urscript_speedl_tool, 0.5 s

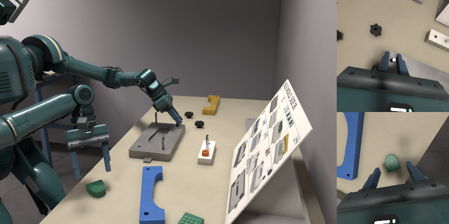R -213 422 740, 16 93 -32, -89 0 -46, 72. L 35 426 1140, 59 80 -5, -8 0 -100, 20. Base. Camera 484, -1 33 95, 100 2 0

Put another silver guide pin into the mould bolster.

speedl(in_tool([0.000, 0.000, 0.000, 0.00, 0.00, 0.00]), a=5) # right
rq_move(88) # right
speedl(in_tool([0.101, 0.040, -0.098, -0.04, 0.00, 0.06]), a=5) # left
rq_move(209) # left
set_base([0.000, 0.000, 0.000])
